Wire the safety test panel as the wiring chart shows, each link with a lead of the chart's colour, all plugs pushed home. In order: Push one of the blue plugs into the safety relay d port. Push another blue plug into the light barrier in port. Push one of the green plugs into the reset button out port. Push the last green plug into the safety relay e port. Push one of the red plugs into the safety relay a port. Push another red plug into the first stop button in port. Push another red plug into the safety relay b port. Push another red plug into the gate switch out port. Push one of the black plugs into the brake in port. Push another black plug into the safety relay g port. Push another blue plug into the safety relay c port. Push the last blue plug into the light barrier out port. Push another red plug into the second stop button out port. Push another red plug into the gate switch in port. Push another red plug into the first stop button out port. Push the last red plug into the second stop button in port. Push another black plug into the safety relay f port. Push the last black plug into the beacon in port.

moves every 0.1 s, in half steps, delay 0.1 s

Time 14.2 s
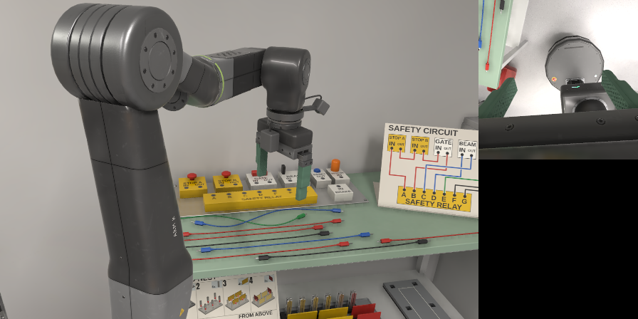C524 R523593429500600500557500418110e470516356

hold
B501499502
B505495509
R501500498 B510489518
B516483527
B521479535
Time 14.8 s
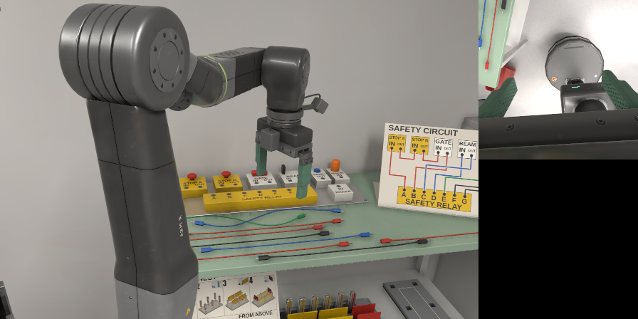C524 R524593431500600500560500420110e473516355

B525475543
B529470550
B534466557
B538463564
B542460569
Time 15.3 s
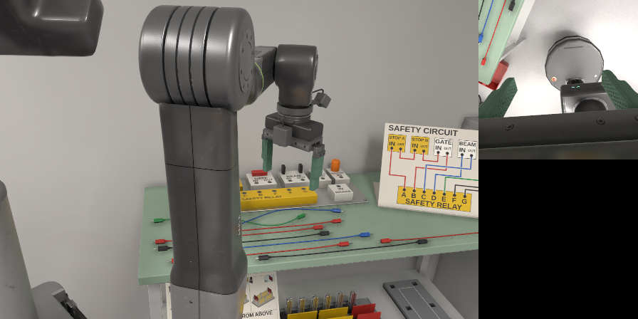C524 R530593438500600500574500433110e492516355

B545458574
B547456578
B548454580
B549453582
B550453583
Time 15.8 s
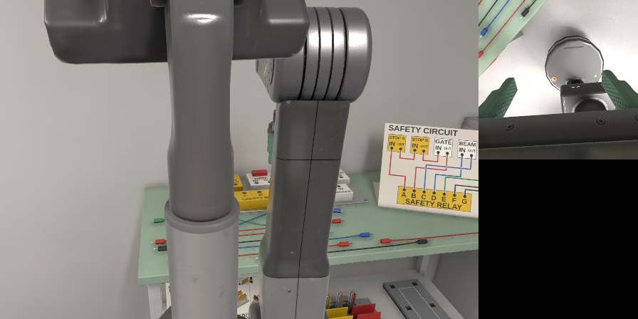C524 R535593452500600500590500456110e521516361

B551453583
B550454581
B548455579
B546457576
B543459573
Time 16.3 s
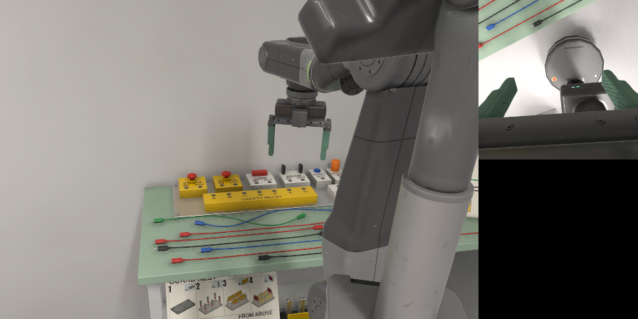C524 R536593468500600500599500485110e551516377

B540461568
B536464562
B533468555
B528472548
B524476540
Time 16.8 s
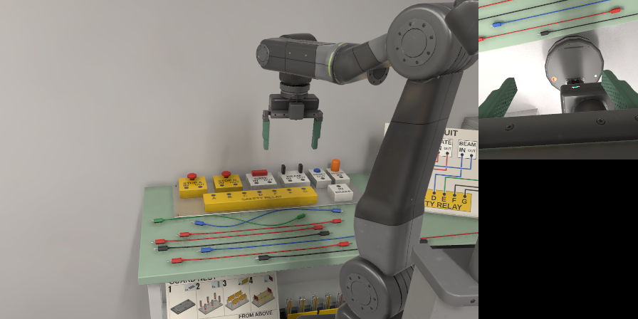C524 R534593481500600500600500509110e570516396

B518481532
B513486523
B508491515
hold
hold
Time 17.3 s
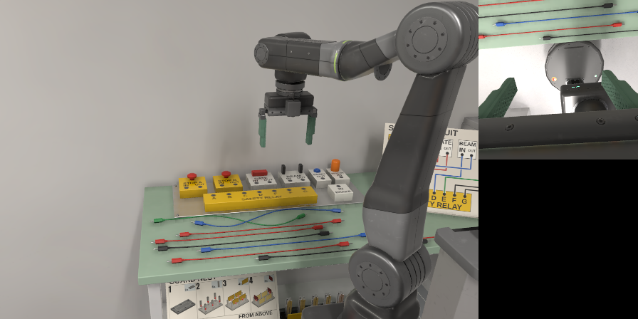C524 R532593485500600500598500518110e577516406

hold
hold
hold
R498502503499504502460
R492504505496508502460
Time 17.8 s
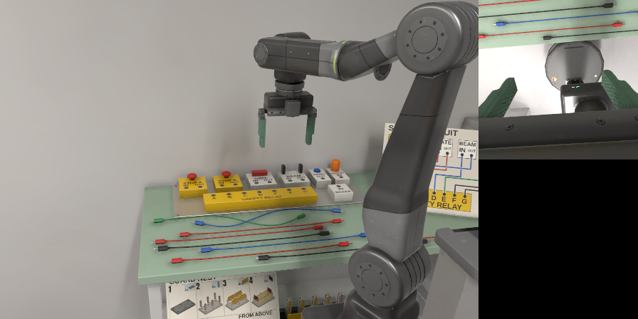C524 R532593485500600500598500518110e577516406

R486506512494516506460
R481510516492522509460
R475512522489528510460
R471514525488534512460
R468514525488536512460
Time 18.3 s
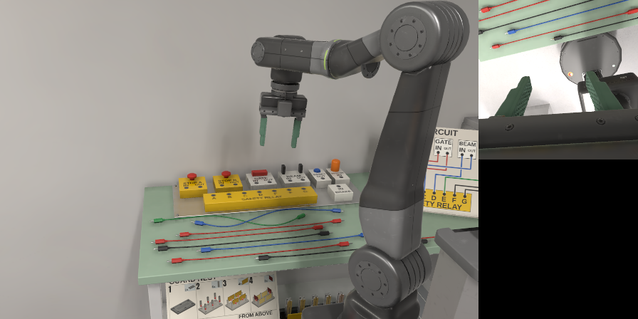C524 R527596489493599493600507498062e573517411

R469514524488534512471
R469514524487534513500
R469514524487534513500
R470514526490534513500
R468516525490534513500
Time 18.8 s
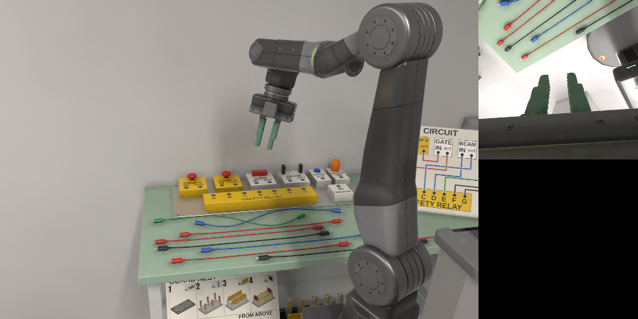C524 R518600496478597487592516465022e567518421

R469514524487534513500
R471514525487534513500
R471514525487534513500
R469514524488534512500
R469512524490536513500
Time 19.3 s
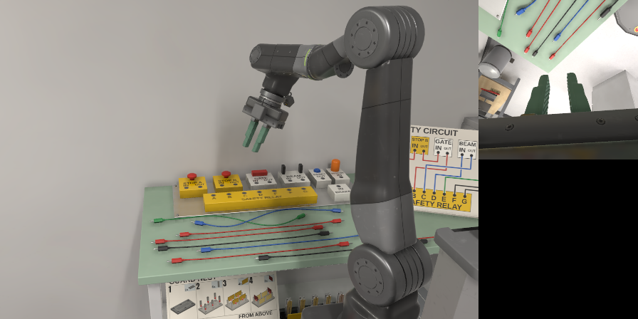C524 R510604503462591485574520436022e563519428

R469514524490536513500
R471514525487534513500
R468514525487534513500
R468514525487534513500
R469512524490534513500
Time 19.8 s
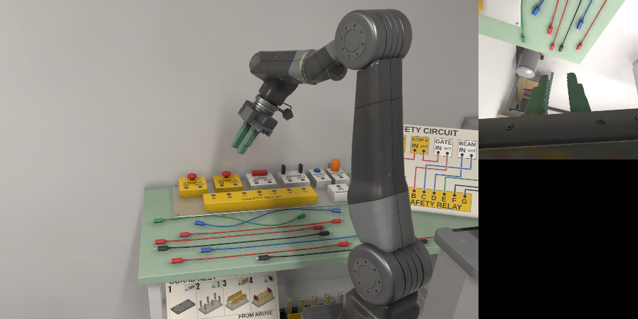C524 R501608510448585490547518413022e561521434

R471514525490534513500
R472514523487534513500
R471514525487536513500
R471512525488536512500
R469512524488534512500
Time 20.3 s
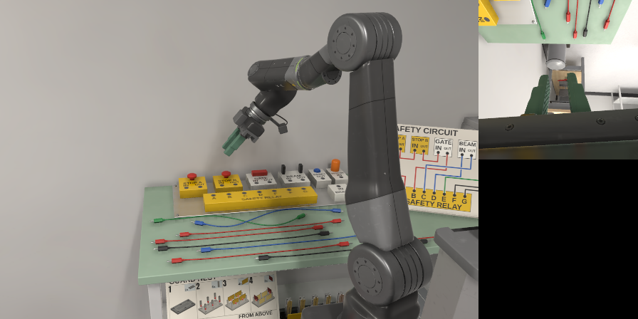C524 R492612517437578499514511402022e558523439

R469512524490534513500
R473512521491530511500
R478510517491526511500
R486506512493518508500
R491502507497512505500
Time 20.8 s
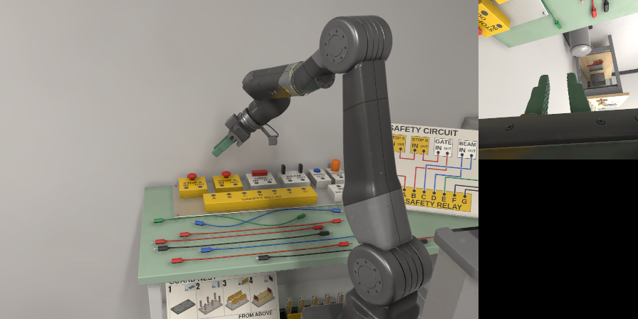C524 R485616524431571511486501401022e556525442

R497500501
R501500498500502500500
hold
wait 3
R502498497
R503496495
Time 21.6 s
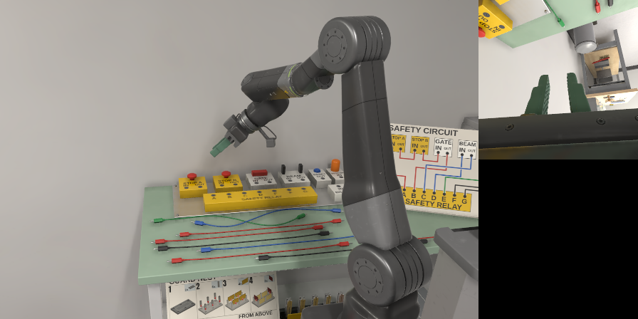C524 R484616524431571513482500402022e555525443

hold
hold
hold
hold
R501504498
R501514498e500516500
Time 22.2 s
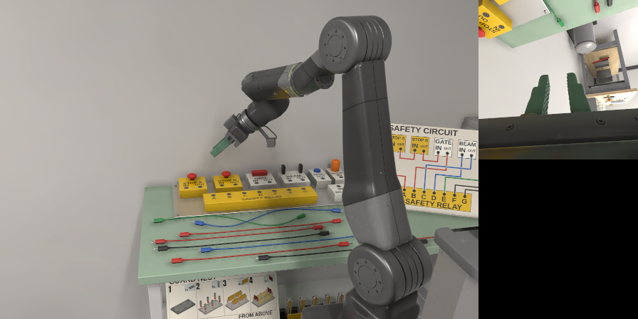C524 R484616524431571513483500402022e555525442

R503526499e500530500
R503534499e501538498
R501540498e499540502
R501550498e497544505
R501548498e498544503
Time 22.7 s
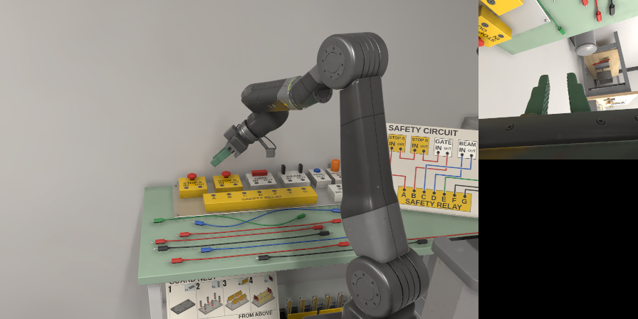C524 R484625524431571513483500402022e555532443

R501544498e499544502
R502540497e500542500
R502538497e501540498
R501538498e500540500
R501538498e500540500
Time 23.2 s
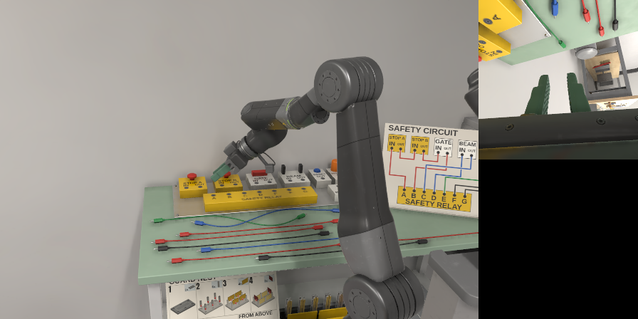C524 R484637524431571513482500402022e555544443

R501540498e500542500
R503540499e500542500
R503538499e500542500
R501538498e500542500
R501540498e500542500
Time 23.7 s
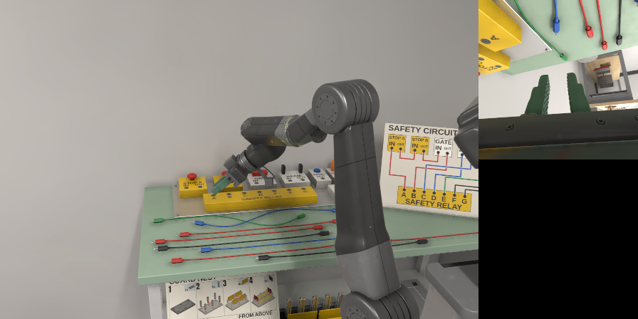C524 R484648524431571513483500402022e555555443

R501540498e500542500
R501540498e500542500
R501540498e500542500
R501540498e500542500
R501540498e500542500
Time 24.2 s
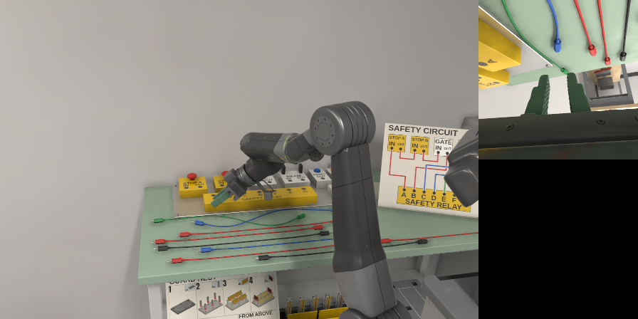C524 R484660524431571513482500402022e555566443

R501538498e501542498
R503530499e503540495
R503520499e503532495
R501510498e502518497
hold
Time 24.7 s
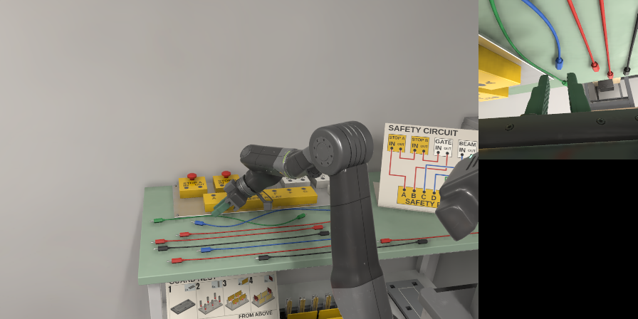C524 R484668524431571513482500402022e555577442

hold
R501500498
R491506499500502500500
R476514502500504500500
R456524506500508500500
R446532508500508500500
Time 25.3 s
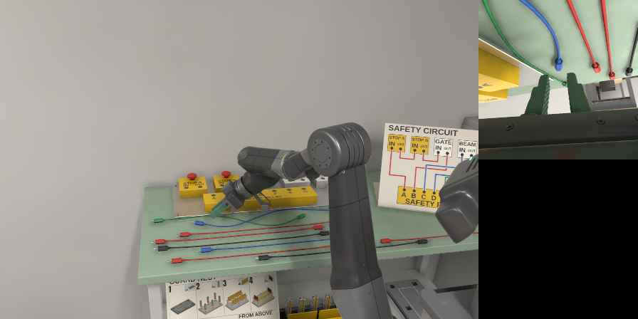C524 R482670524431571514481500402022e554578443

R455534505500506500500
R471530501502504501500
R487522502
R496514500
R500506500
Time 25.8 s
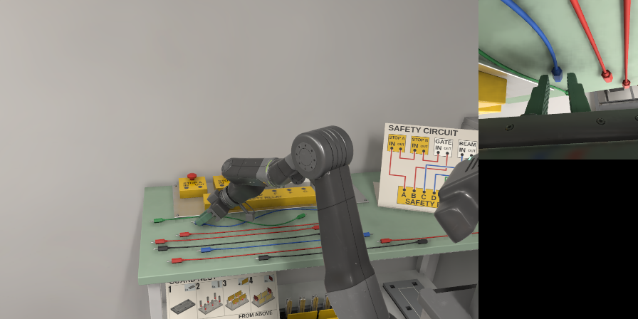C524 R472678526431571517476500403022e547582448

hold
hold
R501498498500500500478
hold
hold
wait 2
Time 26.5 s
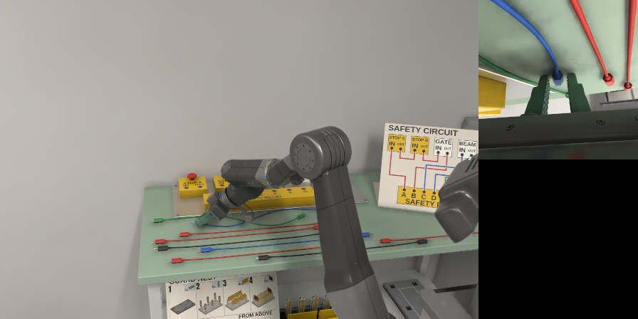C524 R471679526431571517476501403016e546582448

hold
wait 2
R504486498
R504474498
R506460501505496496500
R510452503508490491500
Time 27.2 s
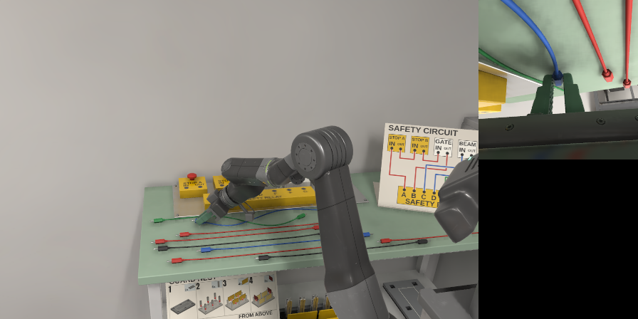C524 R472677526431571517476501403013e547581447

R514452508513484487500
R519460511516480484500
R521464512519478481500
R522466513520478479500
R522466513520476479500
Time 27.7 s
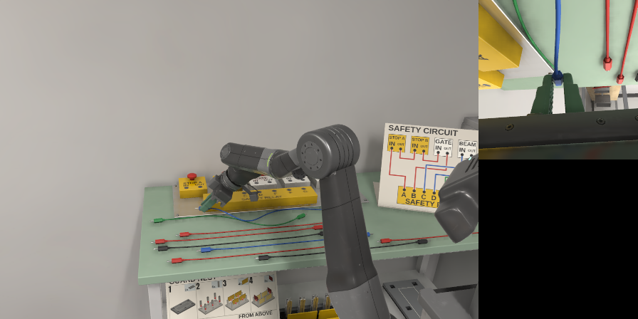C524 R475666529439577516492515401013e549579444

R522468513520476479500
R522466513520476479500
R521468512520476479500
R522470513520476479500
R525474517520476479500
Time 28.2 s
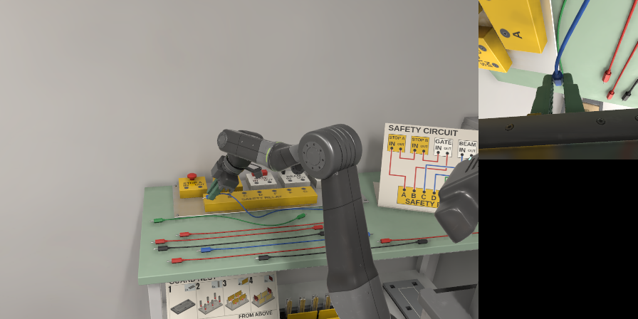C524 R481657533451585519519531407013e550579442

R528482519520476479500
R530490520521476480500
R533496520521476480500
R536498522520478479500
R535498523520478479500
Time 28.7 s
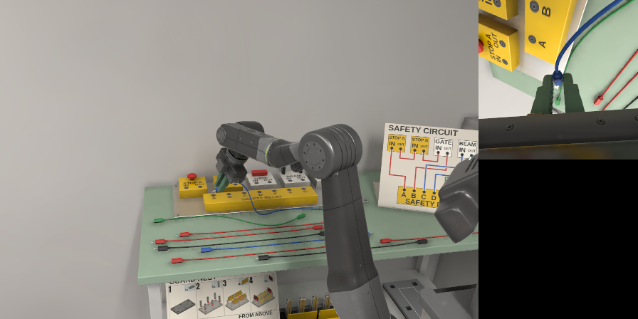C524 R488653538463589525546541421013e550579442

R535498523520476479500
R535498523520476479500
R535498523520476479500
R533498522521476480500
R534498521521476480500
